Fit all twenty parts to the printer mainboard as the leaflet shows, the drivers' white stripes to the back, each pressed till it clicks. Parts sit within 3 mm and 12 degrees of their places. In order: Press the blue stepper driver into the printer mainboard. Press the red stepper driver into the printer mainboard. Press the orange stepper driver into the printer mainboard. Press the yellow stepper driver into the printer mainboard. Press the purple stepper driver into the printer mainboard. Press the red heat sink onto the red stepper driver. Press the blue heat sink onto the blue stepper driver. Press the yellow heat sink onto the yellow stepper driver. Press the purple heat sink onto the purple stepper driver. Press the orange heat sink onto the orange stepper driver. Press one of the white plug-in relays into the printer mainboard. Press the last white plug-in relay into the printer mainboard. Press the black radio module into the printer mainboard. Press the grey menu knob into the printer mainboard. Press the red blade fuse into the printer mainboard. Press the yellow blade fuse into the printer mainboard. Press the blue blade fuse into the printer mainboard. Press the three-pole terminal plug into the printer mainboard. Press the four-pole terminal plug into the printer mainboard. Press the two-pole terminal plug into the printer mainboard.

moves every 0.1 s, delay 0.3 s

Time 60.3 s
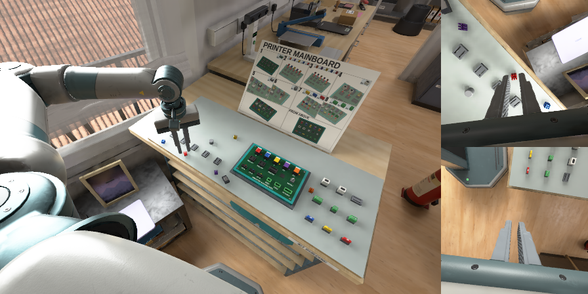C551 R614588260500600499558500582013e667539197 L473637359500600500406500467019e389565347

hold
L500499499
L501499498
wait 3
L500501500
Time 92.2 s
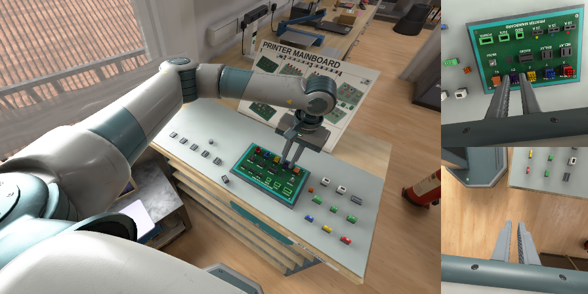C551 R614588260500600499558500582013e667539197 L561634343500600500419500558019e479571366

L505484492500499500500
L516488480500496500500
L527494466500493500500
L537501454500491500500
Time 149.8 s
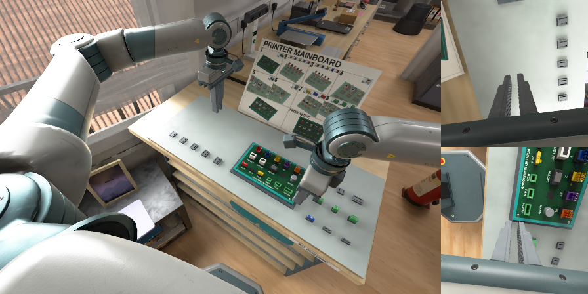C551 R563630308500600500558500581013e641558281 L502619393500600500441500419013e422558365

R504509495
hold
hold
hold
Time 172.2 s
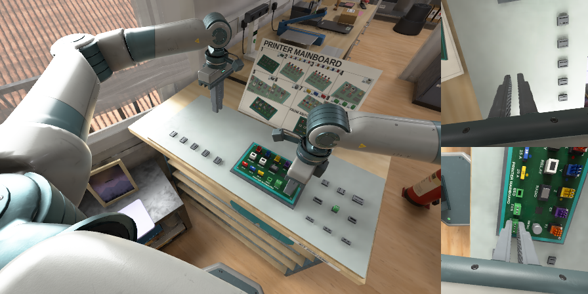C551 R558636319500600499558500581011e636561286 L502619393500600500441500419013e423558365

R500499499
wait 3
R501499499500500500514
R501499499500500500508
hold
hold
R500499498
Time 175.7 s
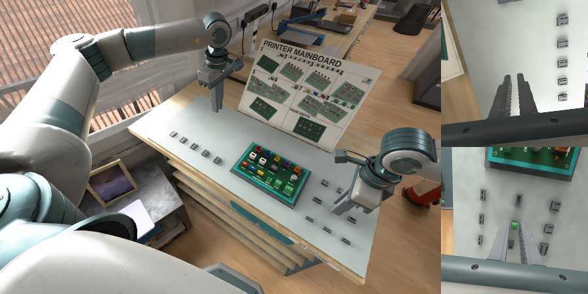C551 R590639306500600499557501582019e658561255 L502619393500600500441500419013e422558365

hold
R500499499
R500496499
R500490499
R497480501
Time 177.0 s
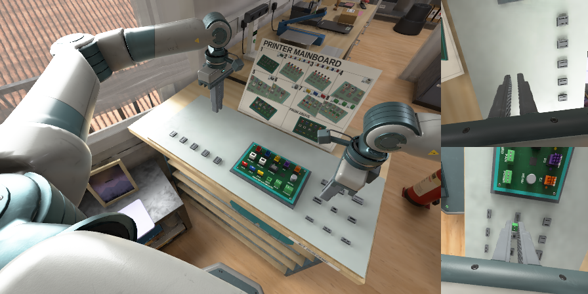C551 R577628313501600499558500581011e651555268 L502619393499600500441500419013e422558365

R438503529e448505546
R454509522e461505532
R471514514e473507520
R486514506e486511509
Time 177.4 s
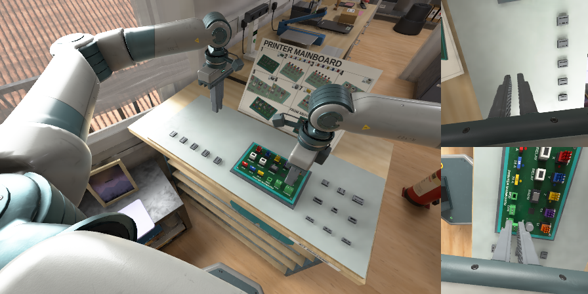C551 R555628324500600498558501581011e634556288 L502619393500600500441500419013e423558365

R495511501e494511503
R499507499e499508500
Re500502500
hold
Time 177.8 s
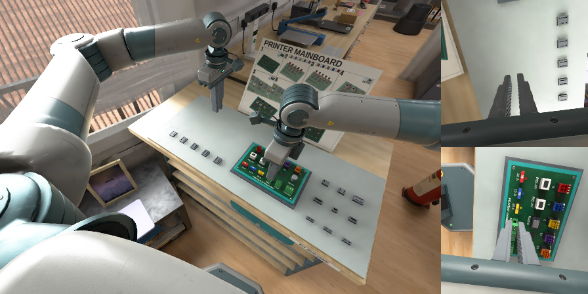C551 R545632329500600499558501581011e623558297 L502619393500600500441500419013e423558365

hold
hold
hold
R502500499
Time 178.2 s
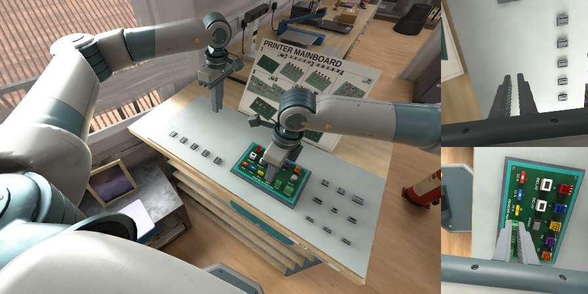C551 R545633329500600499558501581011e623559297 L502619393500600500441500419013e423558365

R502501499
R502503499
R501505499
R501506498
R501507499
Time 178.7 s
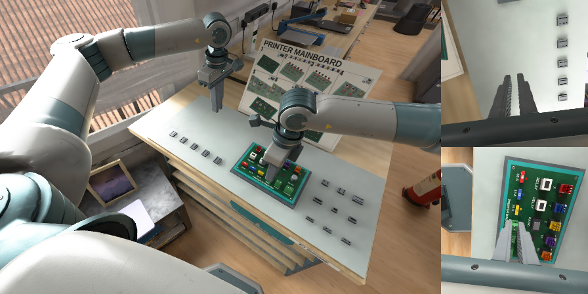C551 R545633329500600499558501581011e623559297 L502619393500600500441500419013e423558365

R501510499
R501513499
R501512499
hold
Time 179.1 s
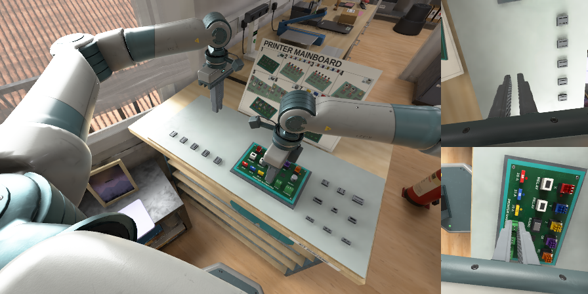C551 R545635329500600500558501581011e623560297 L502619393500600500441500419013e423558365

R501504499
R501501499
R501500499
hold
hold
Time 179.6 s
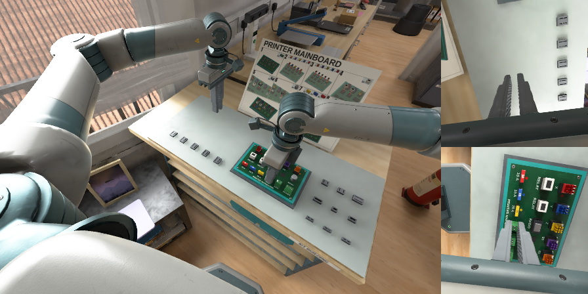C551 R545636329500600500558501581011e623561297 L502619394500600500441500419013e423558365

hold
hold
hold
R501500499501500499515
R501500499501500499508
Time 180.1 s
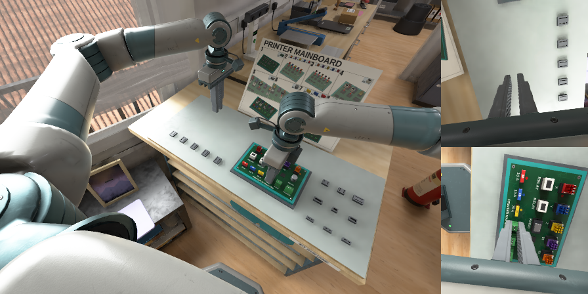C551 R545636329500600499558501581011e623561297 L502619393500600500441500419013e423558365

hold
R500499498500500500500
R500496498
R500492498
R501484499
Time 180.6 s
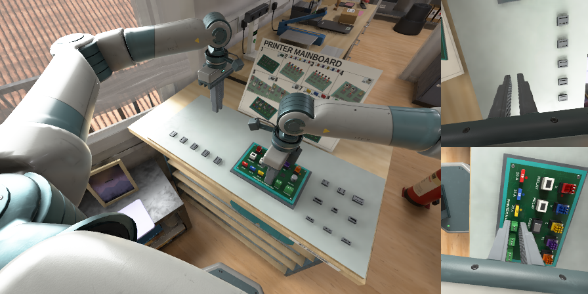C551 R545636329500600500558500581019e623561297 L502619393500600500441500419013e423558365

R502474498
R503466496
R504461493
R505459492500500500540
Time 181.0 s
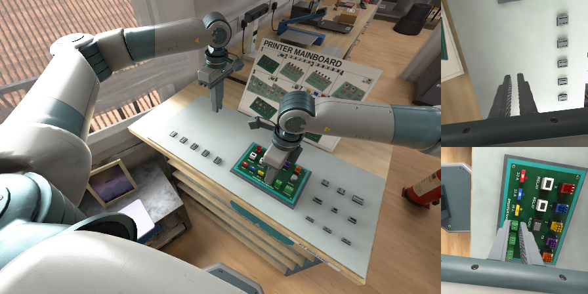C551 R545635329500600500558500581019e623560297 L502619393500600500441500419013e423558365

R506459491500500500540
R507459490500500500540
R507460489500500500540
R507459490
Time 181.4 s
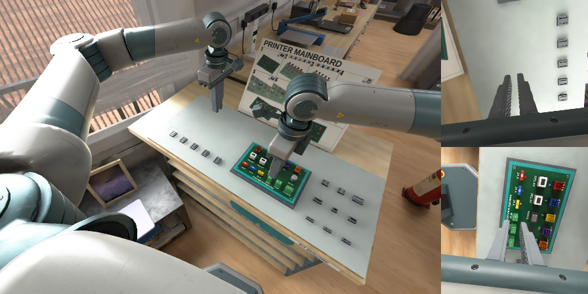C551 R546623328500600500558500581036e625553296 L502619393500600500441500419013e423558365

R507459491
R506461491
R505464493
R503471495
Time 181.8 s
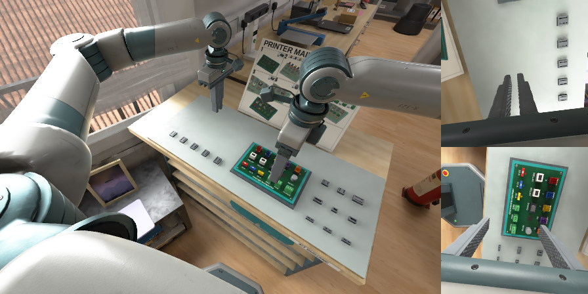C551 R548610325500600500558500581100e627544294 L502619393500600500441500419013e423558365

R502481497
R501490498
hold
hold
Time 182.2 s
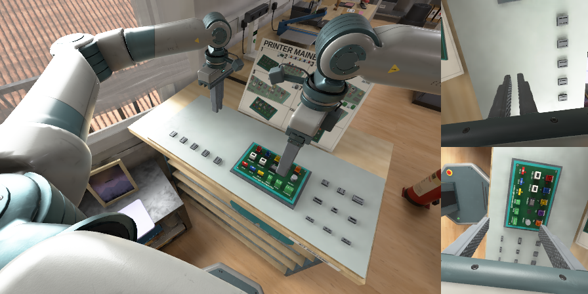C551 R550598323500600500558500581100e628537292 L502619393500600500441500419013e422558365

hold
R500499498
hold
hold
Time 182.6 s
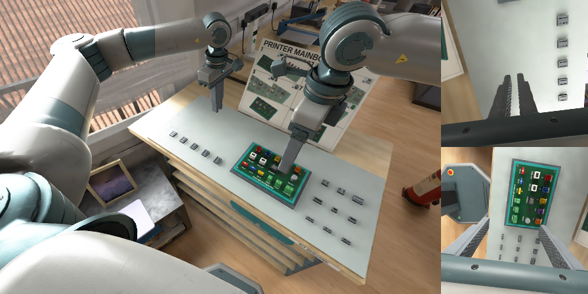C551 R550596323500600500558500581100e628536292 L502619393500600500441500419013e423558365

hold
hold
hold
hold
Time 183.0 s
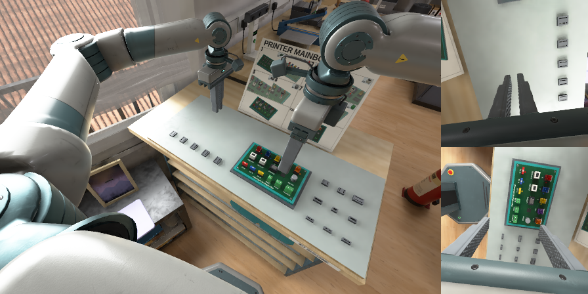C551 R550596323500600500558500581100e628536292 L502619393500600500441500419013e423558365

hold
hold
hold
hold
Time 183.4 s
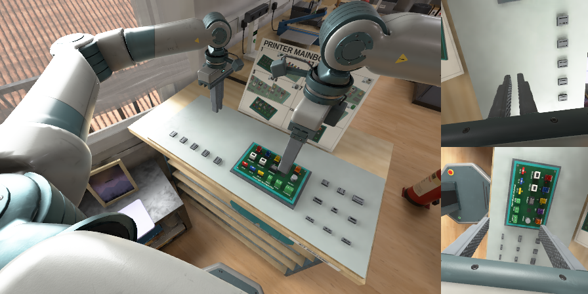C551 R550596323500600500558500581100e628536292 L502619393500600500441500419013e423558365

done
